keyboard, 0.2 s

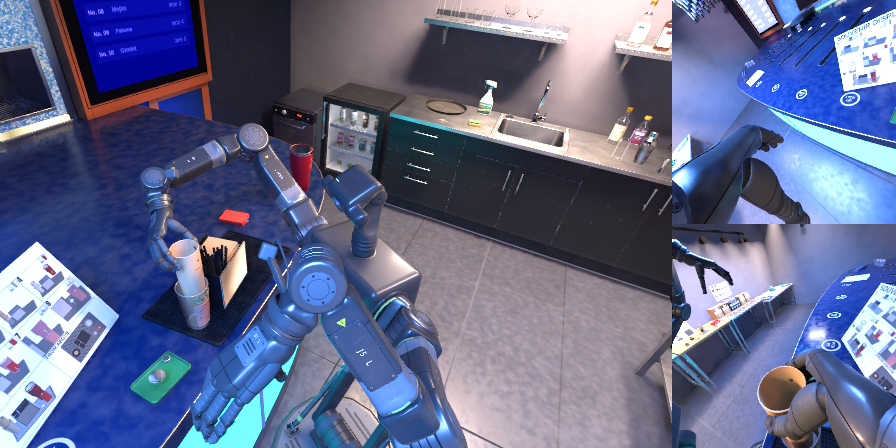R -334 676 756, 73 64 -26, -35 1 -94, 63, tips 16 11 125, 21 91 127, 3 87 126, -12 86 122, -28 87 109. L -93 531 302, 0 100 1, 83 -1 56, 96, tips 15 12 123, 21 -106 124, 4 -106 125, -13 -107 122, -28 -104 102. Base. Camera 948, 4 59 81, 100 -7 0

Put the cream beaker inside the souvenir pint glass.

R> f20 x15 thumb 0 1 0
